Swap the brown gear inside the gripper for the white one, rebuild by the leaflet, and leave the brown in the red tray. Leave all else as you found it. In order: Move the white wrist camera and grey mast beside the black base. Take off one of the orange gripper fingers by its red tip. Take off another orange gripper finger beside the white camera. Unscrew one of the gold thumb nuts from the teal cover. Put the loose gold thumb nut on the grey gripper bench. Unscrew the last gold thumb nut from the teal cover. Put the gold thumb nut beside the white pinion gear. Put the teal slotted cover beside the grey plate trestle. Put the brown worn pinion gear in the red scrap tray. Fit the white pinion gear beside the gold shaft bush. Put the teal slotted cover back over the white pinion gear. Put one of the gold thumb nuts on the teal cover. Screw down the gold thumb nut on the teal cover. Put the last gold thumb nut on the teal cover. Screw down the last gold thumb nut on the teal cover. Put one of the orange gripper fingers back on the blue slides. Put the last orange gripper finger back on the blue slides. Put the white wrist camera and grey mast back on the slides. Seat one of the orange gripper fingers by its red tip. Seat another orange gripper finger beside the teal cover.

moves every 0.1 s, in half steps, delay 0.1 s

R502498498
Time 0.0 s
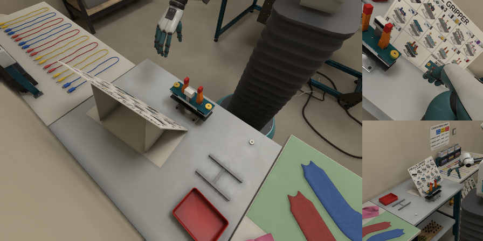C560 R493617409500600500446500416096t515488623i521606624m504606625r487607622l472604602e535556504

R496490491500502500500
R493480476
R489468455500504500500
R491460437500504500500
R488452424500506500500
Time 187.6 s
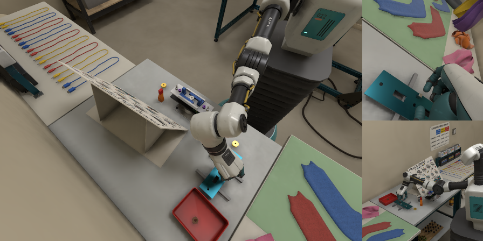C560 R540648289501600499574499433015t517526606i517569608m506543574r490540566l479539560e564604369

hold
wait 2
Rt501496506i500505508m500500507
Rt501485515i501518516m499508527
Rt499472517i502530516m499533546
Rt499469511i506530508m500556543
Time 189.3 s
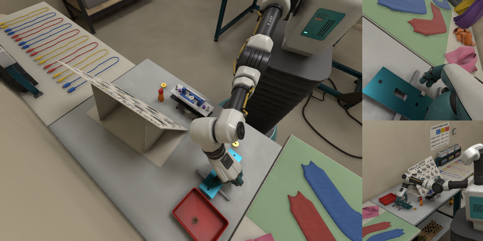C560 R540653288501600500574499433074t515503624i524592626m506593625r490540566l479539560e563601368

R503512503t500513500i500489500m500488500
Rt500512500i500489500m500488500
Rt500499500i500490500m500488500
R503496503t500504500i500498500m500500499l500500499
Rt501516498i499496499m500497499r500500497l500500498
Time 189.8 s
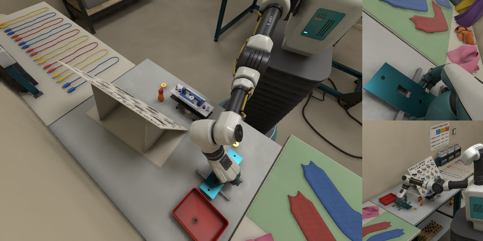C560 R540656288501600499574499432055t515510624i524580626m506580626r490540566l479539560e564602368

R505496505t502528495i499494499m500496498l501500497
Rt502525496i499491499m500492499r500500497
Rt502524496i499485499m500487498r500500497l501501497
Rm500486498r500500497
Ri499484498l500500498
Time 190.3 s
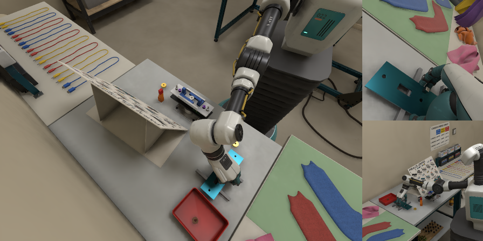C560 R540656288501600499574499433052t515515624i524583625m506583625r490540562l479539556e564603368

Rt502525495i499486498r500500497l500500498
hold
Rm499489498r500501497l500501498
hold
R503494505
Rr500501498l500501499
hold
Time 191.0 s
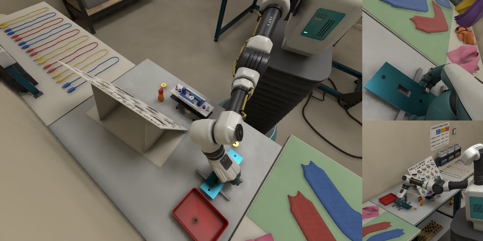C560 R540656288501600499574499433052t515514624i524581625m506582625r490541558l479540552e564603368

hold
R505488503r500501499l500501499
R505478503
R505472503500502500500
R503468503500506500500
R505464503500514500500
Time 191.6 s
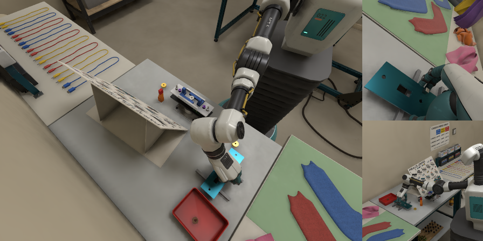C560 R541653288501600499573499432052t515514624i524581625m506582625r490542556l478542551e564605369

R507458504500522500500
R511456506500530500500
R511452506500536500500
R512452509500538500500
R512452509500538500500
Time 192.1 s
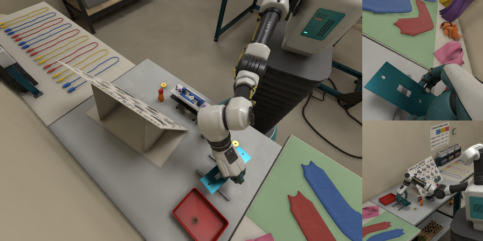C560 R542644289501600499559499419052t515514624i524581625m506582625r490542556l478542551e567614372

R510456510500534500500
R508458510500530500500
R508464508500524500500
R509470506502518500500
hold
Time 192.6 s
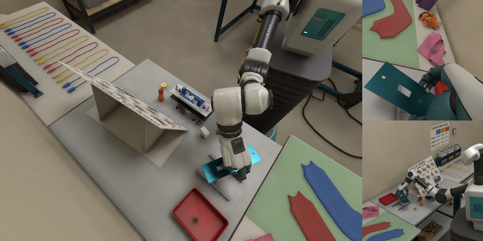C560 R543635291501600498535498406052t515514624i524581625m506582625r490542556l478542551e572620373

hold
hold
hold
hold
R502494500
R502496498
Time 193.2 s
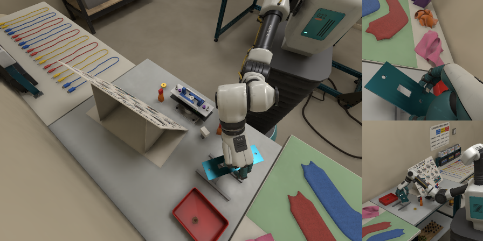C560 R544633291500600499531499405052t515514624i524581625m506582625r490542556l478542551e573620372

R502496498
hold
hold
B499500500
B491499501
B478498501
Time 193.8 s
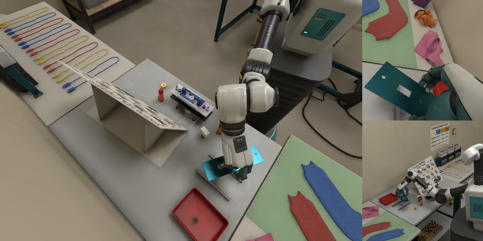C560 R544633291500600499531499405052t515514624i524581625m506582625r490542556l478542551e573619372

B462497502
B450496503
B443495504
B441495503
B444495503
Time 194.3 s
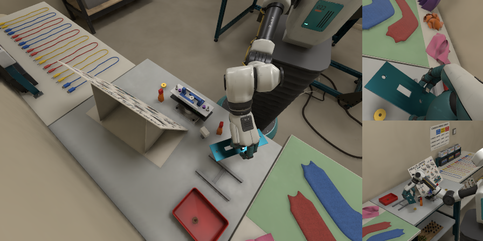C560 R552632309500600499532499405052t515514624i524581625m506582625r490542556l478542551e581620390

B453496503
B466497502
B482499501
hold
hold
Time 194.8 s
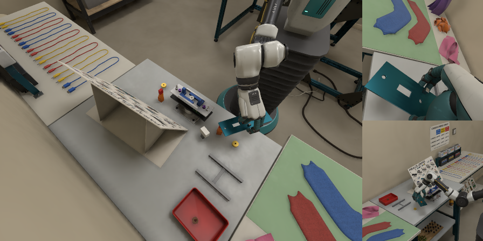C560 R561632328500600498533498406052t515514624i524581625m506582625r490542556l478542551e589619409

hold
hold
hold
hold
hold
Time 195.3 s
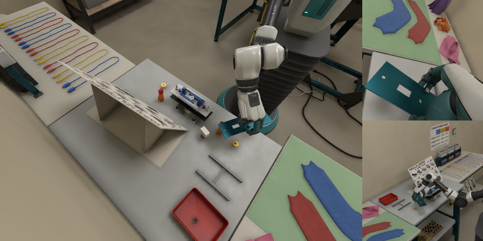C560 R561633327500600499533499406052t515514624i524581625m506582625r490542556l478542551e589619409

hold
hold
hold
R490490510500506500500
R475484519500512500500
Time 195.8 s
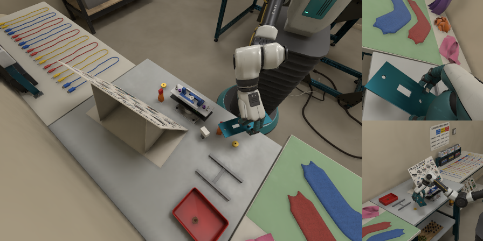C560 R561633327500600499533499406052t515514624i524581625m506582625r490542556l478542551e589619409

R454478531500522500500
R445474537500528500500
R440474542500536502500
R442474542500538502500
R446476541500540500500t501526495r499501500
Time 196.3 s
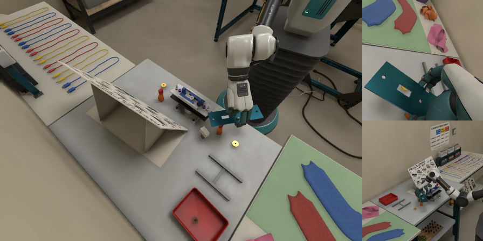C560 R550629334500600499515499401052t515514624i524581625m506582625r490542556l478542551e584621413

R446476539500540500500
R446476539500540500500
R449476538500540502500
R451478538502540502500
R450482540502540502500
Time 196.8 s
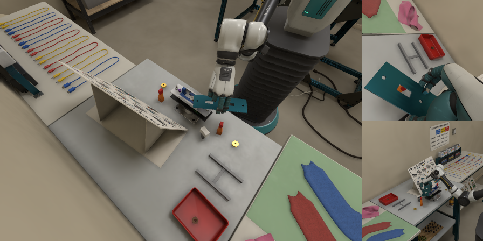C560 R536624343500600498482498402052t514514624i524581625m506582625r490543556l478542551e578624417

R448486542500540500500
R446492541500540500500
R442496540500540500500
R440500538500538502500
R447510535500530502500
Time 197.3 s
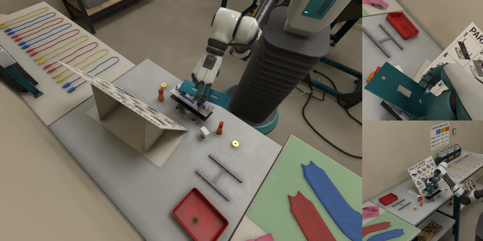C560 R523622353499600499450499413052t514514624i524581625m506582625r490543556l478542551e573625421

R461520530500524502500
R477528520502516500500
R492526510502510500500
R501516504
hold
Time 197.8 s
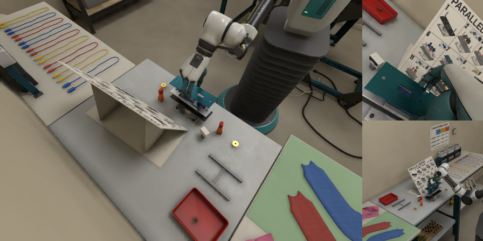C560 R514628359499600499435499424052t514514624i524581625m506582625r490543556l478542551e570628426

R504496501
hold
hold
R502496498500502502500t503526495
R501494496501504504500
R501496496
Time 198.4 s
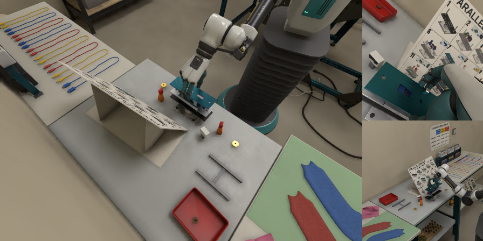C560 R514629359498600500434498425052t514514624i524581625m506582625r490543556l478542551e571629426

R501498496502504502500
hold
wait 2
R502496500
R504498501500498500500
R504502501
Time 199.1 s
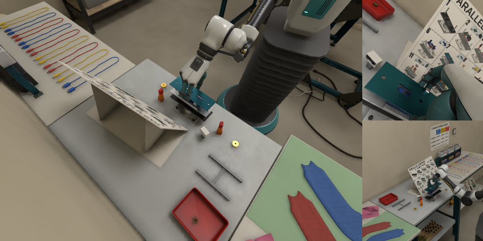C560 R513630358496600501432498426052t515514624i524581625m506582625r490543556l478542551e572628425

R504506501
R502508502
R503510503500498500500
R503510503
R504508501500498502500
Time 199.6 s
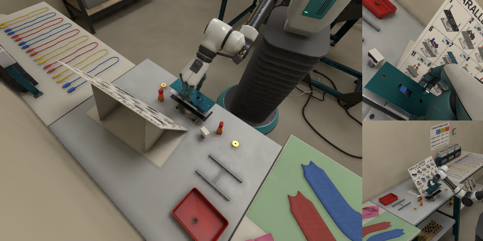C560 R514632358497600501433498425052t515514624i524581625m506582625r490543556l478542551e572629426

R504506501
R504506501
R502508500
R502510500
R502510502
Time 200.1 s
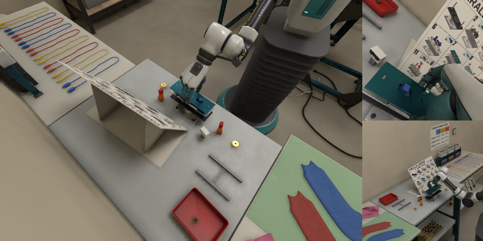C560 R514635358496600500434498425052t515514624i524581625m506582625r490543556l478542551e573631427

R503506503
hold
R502498500
hold
hold
R504498501500498500500t502519497i499491499m500492498
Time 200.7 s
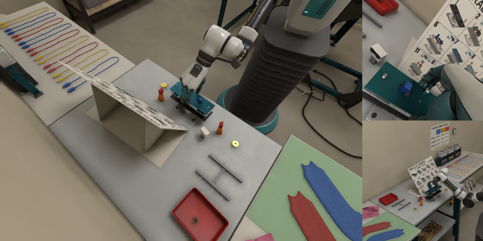C560 R514637358496600500434498425052t515514624i524581625m506582625r490543556l478542551e573632428

Rt501505500i500497500m500498500
Rt500499500i500501500m500501500
Rt500497500i500503500m500503500
Rt500486500i500511500m500511500r500499503l500499502
R502492500i500511500m500511500r501497504l501497503
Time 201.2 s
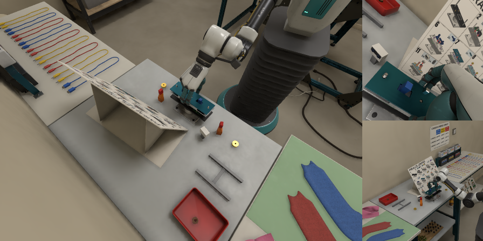C560 R514637358496600500434498425056t515513625i524584625m506584625r489543556l478542551e573632428

R502476500t500492500i500505500m500505500r501496505l500499503
R504460501t500499500r500500504l501499506
R507450497500496500500r500500504l500499505
R514452491500490500500r500500504
R528458475500482500500l500500502
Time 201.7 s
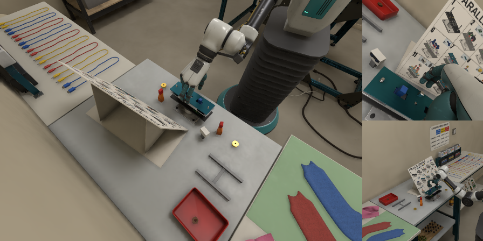C560 R514630358496600500436498424073t515503625i524591625m506591625r490541563l478539558e572630427

R543470462500478498500r500500502l501500501
R558484451500472498500
R565496445500466498500r500500501
R566506443500460500500
R564510442500460500500
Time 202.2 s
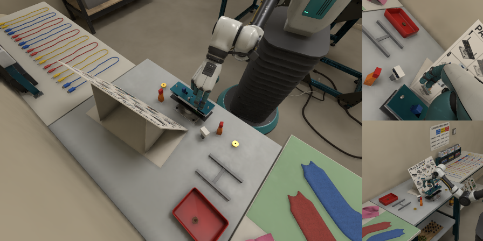C560 R525627347497600500454499411072t515503625i524591625m506591625r490540566l479539559e576625419

R561514448500460498500
R560516452500460498500
R557520453498460498500
R556524451498460498500
R554526450498460498500
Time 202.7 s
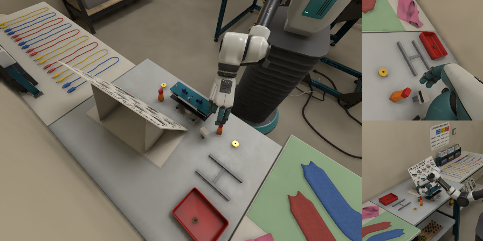C560 R539631335498600500486499401072t515503625i524591625m506591625r490540566l479539559e582623414

R552528452500460500500
R552532450500460500500
R552540448500462500500
R553548452498464498500
R550552460498470498500
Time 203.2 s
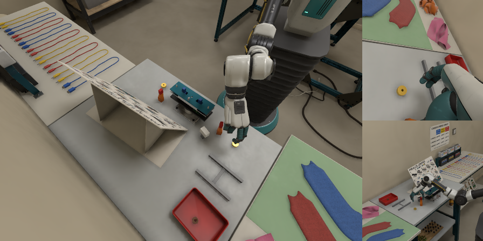C560 R552640322499600500519500402072t515503625i524591625m506591625r490540566l479539559e585617409

R537548473498478500500
R522540484500484500500
R510522494
hold
hold
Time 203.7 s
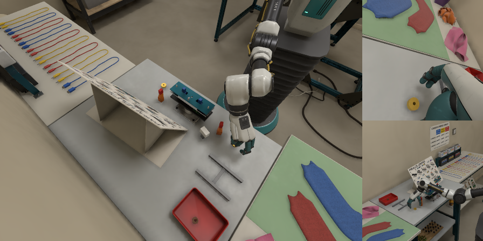C560 R558650317500600500534500406072t515503625i524591625m506591625r490540566l479539559e587612406

hold
hold
Rt500498500i499502500m500494499
Rt500494500i496507500m499474490
Rt500488499i494512499m499460472
Rt500487498i493512498m500462457
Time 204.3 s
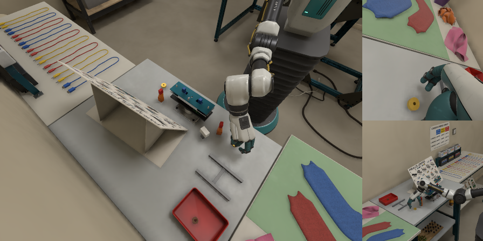C560 R558650317501600500533500406070t515499625i521596625m505574620r490540566l479539559e587613406

Rm501478464
Rt500495499m501492477
hold
Rm500500495
R502498500t500509502i499493502
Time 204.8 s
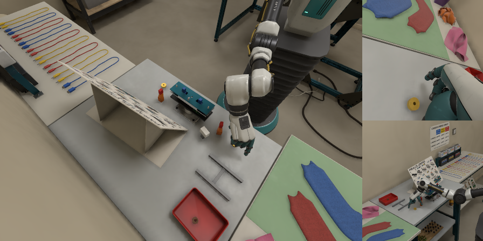C560 R558650317501600500533500406072t515487623i515605624m506543576r490540566l479539559e587613406

R500510498t500512502i499482502
R499522496500500502500t500513501
R498530498t500511500i500488500
R500528500t500502500i501497500
R502518502t500504500i500496500
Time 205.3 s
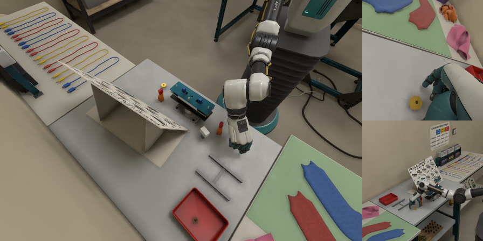C560 R557655316500600500533500406047t515503625i515587625m506544574r490540566l479539559e587612406

R503506503t500504500i500496500
Rt500503500
R504496501t500503500i500496500
Rt500503500i500495500
hold
Rt500503500i500495500
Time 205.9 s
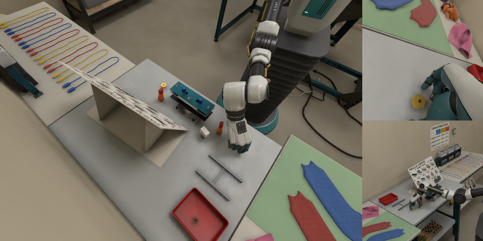C560 R557657316500600500533500406040t515507625i515581626m506544574r490540566l479539559e587612406

Rt500503500i500495500
Ri500494500
Rt500503500i500494500
Rt500504500i500494500
Rt500504500i500494500
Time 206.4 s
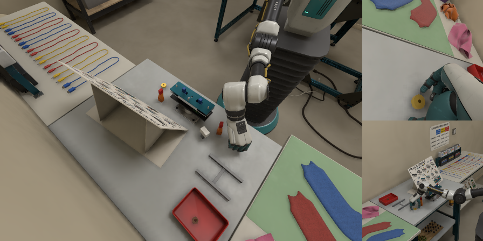C560 R557657316500600500533500406032t515511625i515573626m506544574r490540566l479539559e587612406

Rt500505500i500494500
Rt500505500i500494500
Rt500506500i500494500
Rt500506500i500494500
Rt500506500i501493500
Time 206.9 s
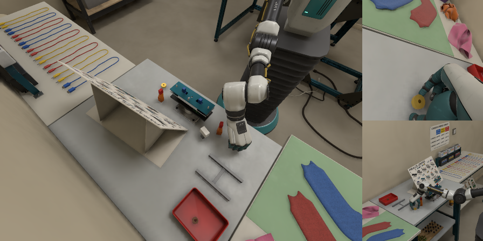C560 R557657316500600500533500406021t515518625i515565626m506544574r490540566l479539559e587612406

Rt500506500i501493500
Rt500506500i501493500
Rt500504499i500496498
R502498502t500510498i501490496m500500498r500500499l500500499
Rt501517495i503484493m500500497r500500497l500500497
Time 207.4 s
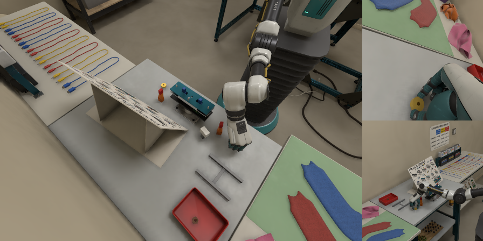C560 R557657316500600500533500406013t515523625i516559627m506544574r490540566l479539559e587612406

Rt501519495i503482493
Rt502520495i503482493m500500497r500500497
R503490503t502519495m500500497r500500497l501501498
R502472502m500500497l501501498
R499450504m500500497r500500497l501501498
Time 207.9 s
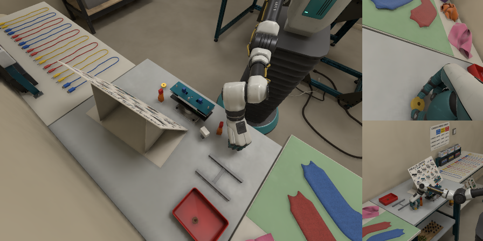C560 R557657316500600500533500406011t515524625i516558626m506544570r490540562l479539556e587612406

R494422507500500498500m500500497r500500497l500500498
R486406515
R469396528501500496500m500500497r500501498l500500498
R453404547503500497500
R441416565503500497500
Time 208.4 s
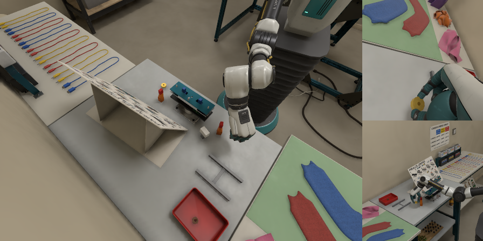C560 R554640318501600500533500406011t515525624i516558626m506544566r491540558l479540553e584609406

R432432577503500497500m500501497r499501499l500501499
R427454580503500495500
R426472578
R434490569503500497500r500501499l500501499
R447502556
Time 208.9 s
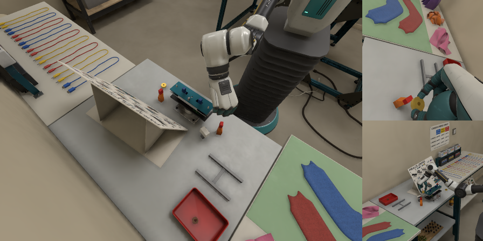C560 R537626335504600502533500406012t515525624i516558626m506545563r490541557l478541552e570609412

R468514536
R486518519
R498512508
hold
hold
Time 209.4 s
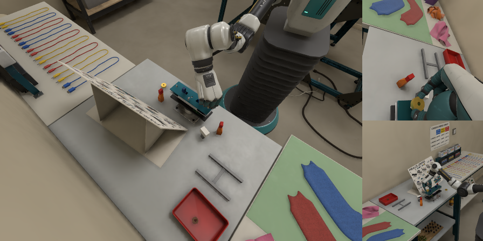C560 R529629343505600503533501406012t515525624i516558626m506545562r490542556l478542551e565612418

R502498502
R502502502
R502506502
R502508502
R502508502
R502508500
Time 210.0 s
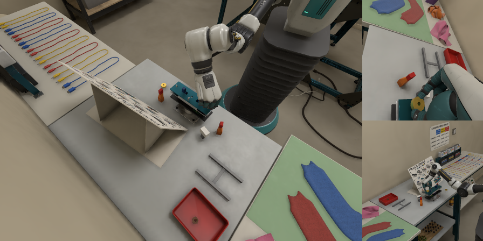C560 R529631344505600503533501406012t515525624i516558626m506545562r490542556l478542551e565612419

R502508500
hold
hold
R501500506t503517496i503484494r500501500
R500502510t501508499i501492498
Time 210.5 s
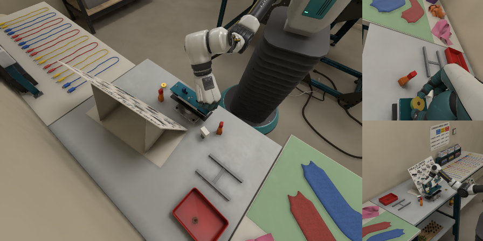C560 R529633343505600503533501406012t515525624i516558626m506545562r490542556l478542551e565613419

R499502512t500499500i500501500r500499500
Rr500499500
Rt500497500i500499499
R501500504502498500500t500499500
R503498505t500503500
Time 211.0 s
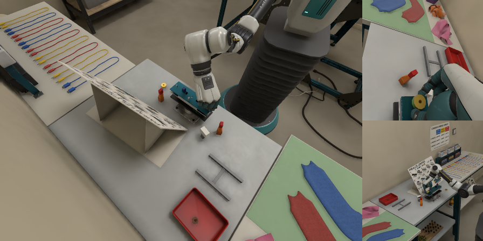C560 R529633344505600502533500406015t515524624i515563626m506545562r490542556l478542551e564614420

R503498505502506500500t500504500i500496499
R503498505502540500500i501495499
R503496505504576501500i501494499
R503496503505600503500i501493498
R503496503507606504500
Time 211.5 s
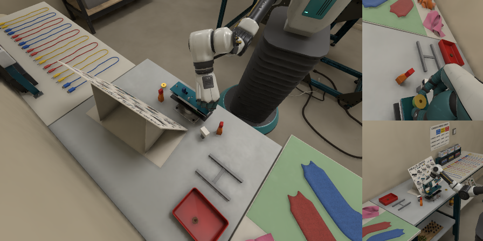C560 R529633345506600502512502401013t515527624i515564626m506545562r490542556l478542551e567619421

R502498502507606504500i501491498
R502498502507606504500i501491498
R501498504507606504500i501490498
R503498505507606504500i501490497
R505498505507606504500i501489497
